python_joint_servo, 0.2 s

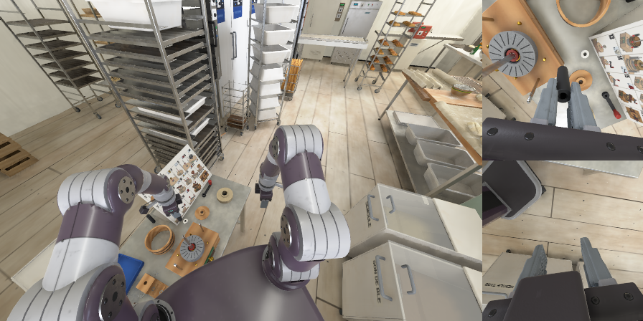R joints 19 1 53 104 1 22 -84, 332 -280 283, 0 1 -100, 90 -44 0, 50. L joints -12 18 45 85 -1 31 -75, 432 113 277, 1 0 -100, 100 4 1, 19. Torso joints 900. Base. Camera 16 -32 976, 63 -26 -73, -39 -92 0
right.servo_j([0.328, 0.025, 0.926, 1.811, 0.016, 0.380, -1.458])
right.gripper.move(0.050)
left.servo_j([-0.204, 0.314, 0.789, 1.492, -0.011, 0.540, -1.314])
left.gripper.move(0.019)
torso.move(0.900)
base.move(0.000, 0.000, 0.000)

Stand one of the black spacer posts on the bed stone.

right.servo_j([0.329, 0.025, 0.926, 1.811, 0.018, 0.379, -1.460])
left.servo_j([-0.340, 0.201, 0.782, 1.581, 0.004, 0.573, -1.225])
left.gripper.move(0.000)
